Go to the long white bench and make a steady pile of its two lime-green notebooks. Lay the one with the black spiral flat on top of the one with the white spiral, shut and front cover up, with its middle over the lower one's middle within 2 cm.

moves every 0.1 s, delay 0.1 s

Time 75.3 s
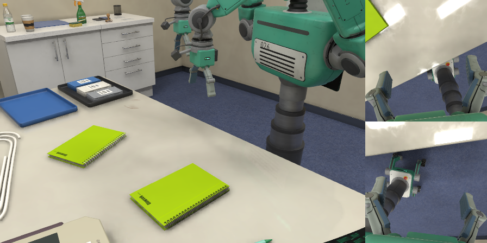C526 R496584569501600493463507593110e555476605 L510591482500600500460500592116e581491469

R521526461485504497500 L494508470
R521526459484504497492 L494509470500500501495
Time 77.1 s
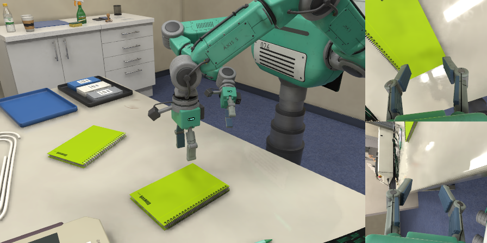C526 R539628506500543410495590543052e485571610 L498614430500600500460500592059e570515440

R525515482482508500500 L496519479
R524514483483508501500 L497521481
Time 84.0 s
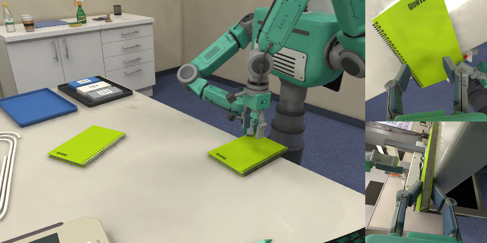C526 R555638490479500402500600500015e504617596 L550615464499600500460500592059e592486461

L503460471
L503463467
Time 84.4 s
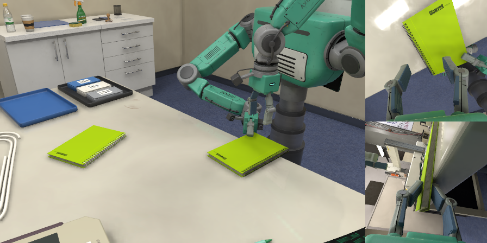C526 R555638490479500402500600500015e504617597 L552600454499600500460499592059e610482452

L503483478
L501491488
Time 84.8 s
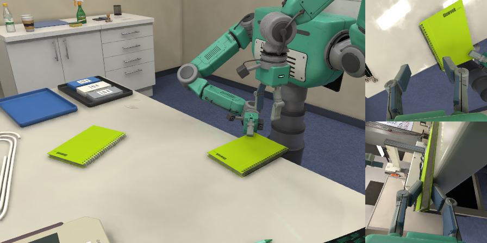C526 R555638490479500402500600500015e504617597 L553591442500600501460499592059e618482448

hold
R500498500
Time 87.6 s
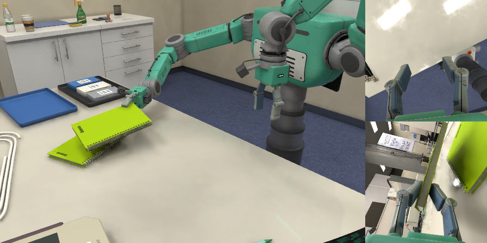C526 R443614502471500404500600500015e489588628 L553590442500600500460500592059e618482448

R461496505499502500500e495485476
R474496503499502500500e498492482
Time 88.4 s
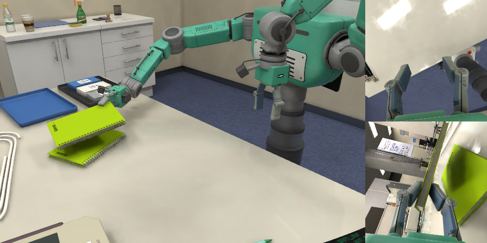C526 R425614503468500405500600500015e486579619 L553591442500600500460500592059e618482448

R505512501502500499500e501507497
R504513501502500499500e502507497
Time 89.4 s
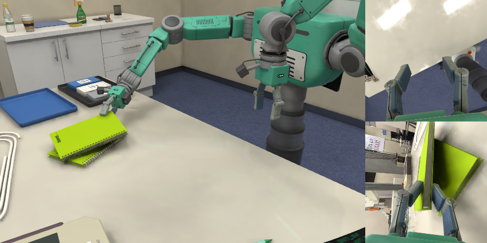C526 R426622503470530410510595529015e485564612 L553590442500600500460500592059e618482448

R500499496505500499540
R500497495503500499540
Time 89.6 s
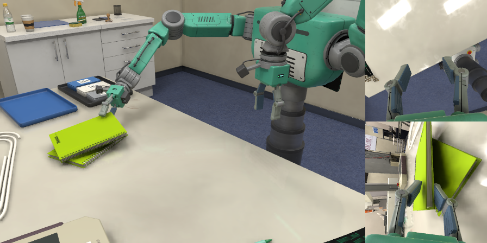C526 R425623502470537412512593535020e485559609 L553591442500600500460500592059e618482448

R500497495501500499520
hold
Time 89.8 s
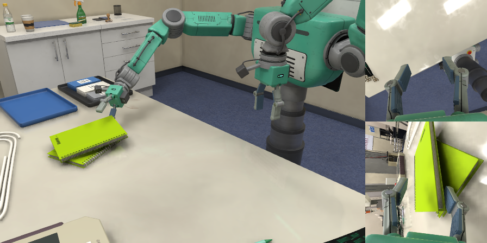C526 R425623501471540413513592538070e486557606 L553591442500600500460500592059e618482448

hold
hold
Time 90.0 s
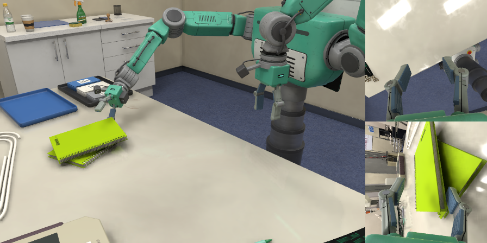C526 R424623500471540413513592538074e486557604 L553591442500600500460500592059e618482448

hold
hold
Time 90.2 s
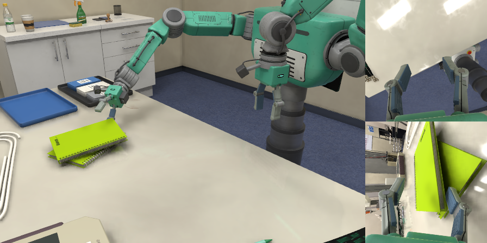C526 R424623500471540413513592538074e486557604 L553591442500600500460500592059e618482448

hold
R502498500
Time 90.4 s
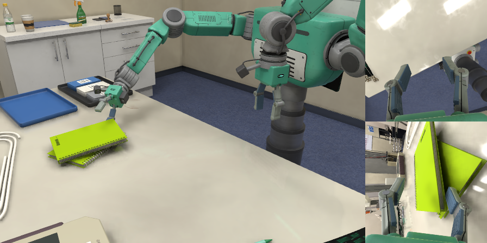C526 R425623500471540413513592538074e486557604 L553591442500600500460500592059e618482448

hold
hold
R502498500
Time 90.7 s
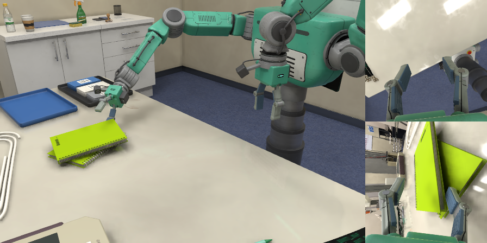C526 R425623500471540413513592538074e486557604 L553591442500600500460500592059e618482448

hold
hold
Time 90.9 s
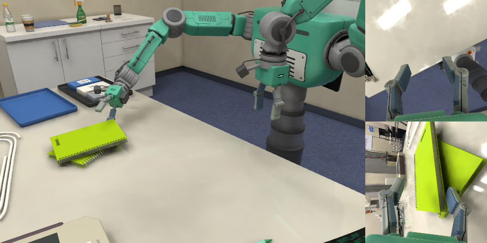C526 R425623500471540413513592538074e486557604 L553591442500600500460500592059e618482448

R503498507
R505499513e499502514
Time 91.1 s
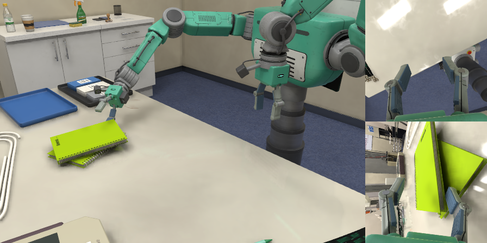C526 R425623500471540413513592538074e486557604 L553591442500600500460500592059e618482448

R506498518e498503520
R508499521501500500500
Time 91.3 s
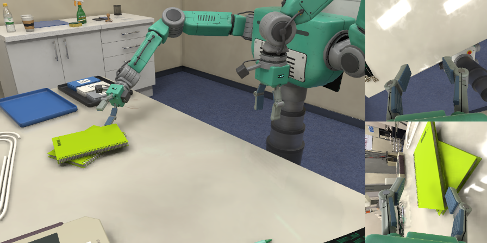C526 R426623503471540413513592538074e486557608 L553591442500600500460500592059e619482448

R508498522
R508498522
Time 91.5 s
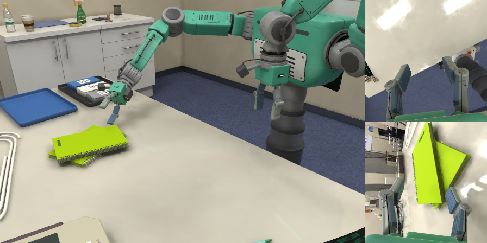C526 R427623507471541414513591539074e485557613 L553590442500600500460500592059e618482448

R509490523
R510481525
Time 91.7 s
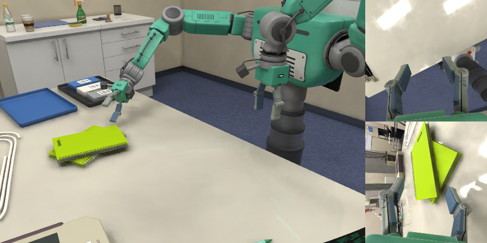C526 R429622512471541414513591539074e485557619 L553591442500600500460500592059e618482448

R509470522
R507463517
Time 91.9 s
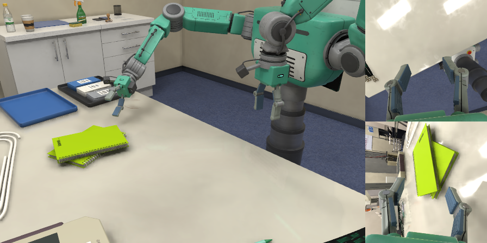C526 R430617517471541414513591539074e486554625 L553591442500600500460500592059e618482448

R506464511e507470508
R504471506500500500500e506477503
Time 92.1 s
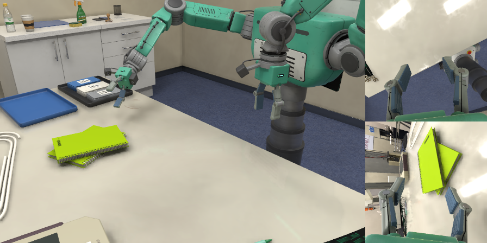C526 R431609521471541414513591539074e488547629 L553590442500600500460500592059e618482448

R502484503
hold
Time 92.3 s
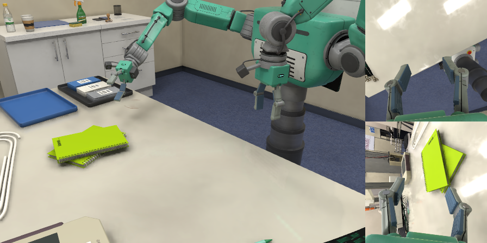C526 R432604522470541414513591539074e489543631 L553590442500600500460500592059e618482448

hold
hold
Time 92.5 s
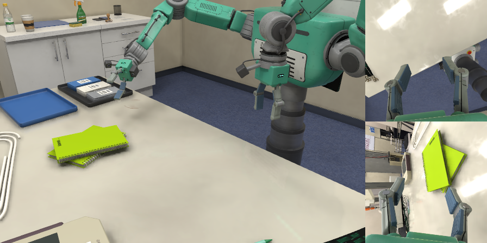C526 R432604522471541414513591539074e489541631 L553590442500600500460500592059e618482448

R502498500
hold
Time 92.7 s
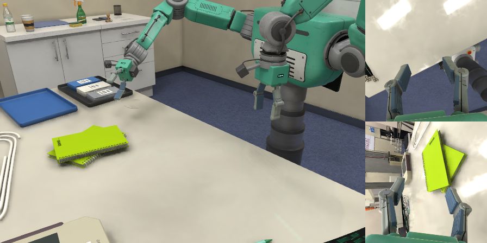C526 R432604522471541414513591539074e489541631 L553590442500600500460500592059e618482448

hold
hold
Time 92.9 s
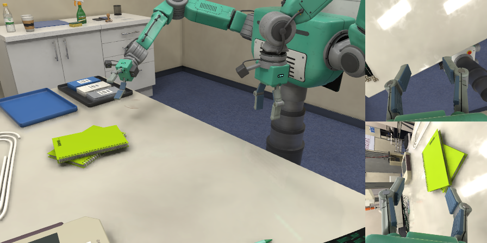C526 R432604522471541414513591539074e489541631 L553590442500600500460500592059e618482448

hold
hold
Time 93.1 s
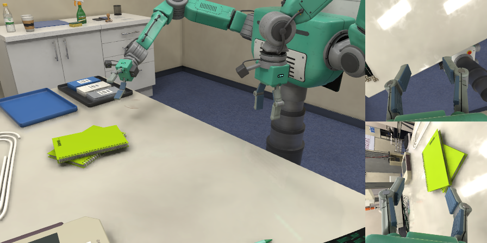C526 R432604522471541414513591539074e489541631 L553590442500600500460500592059e618482448

hold
hold
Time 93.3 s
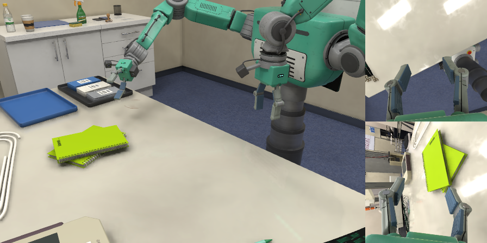C526 R432604522471541414513591539074e489541631 L553590442500600500460500592059e618482448

done
